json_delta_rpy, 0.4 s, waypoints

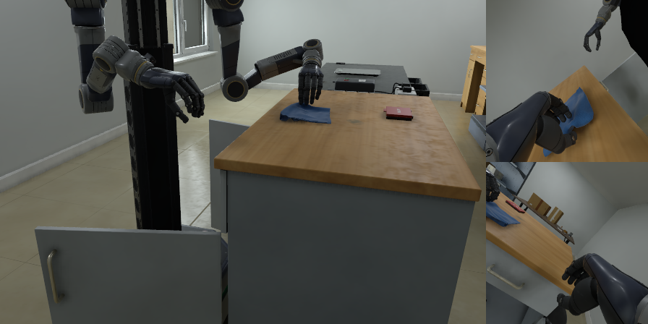R 449 -49 916, 32 32 -89, 63 63 45, 26, tips 15 26 125, 21 68 126, 4 67 126, -12 68 121, -28 70 109. L 305 380 879, 33 -27 -90, -71 56 -43, 26, tips 15 -26 124, 21 -67 125, 4 -68 125, -12 -68 122, -28 -70 109. Camera 1360 -384 1151, -83 43 -35, 46 89 1

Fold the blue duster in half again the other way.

{"right": {"position": {"x": -0.2, "y": -0.9, "z": 0.8}, "rotation": {"roll": -0.1, "pitch": -0.2, "yaw": 0.1}, "thumb": {"thumb_x": -0.2, "thumb_y": 0.3, "thumb_z": -0.3}, "index": {"index_x": 0.0, "index_y": 0.9, "index_z": 0.0}, "little": {"little_x": 0.1, "little_y": -0.6, "little_z": 0.0}}, "left": {"position": {"x": 3.6, "y": -3.2, "z": -8.8}, "rotation": {"roll": 0.2, "pitch": 0.4, "yaw": -0.1}, "index": {"index_x": 0.0, "index_y": -0.2, "index_z": 0.0}, "middle": {"middle_x": 0.0, "middle_y": -0.2, "middle_z": 0.1}, "little": {"little_x": 0.1, "little_y": -0.1, "little_z": 0.0}}}
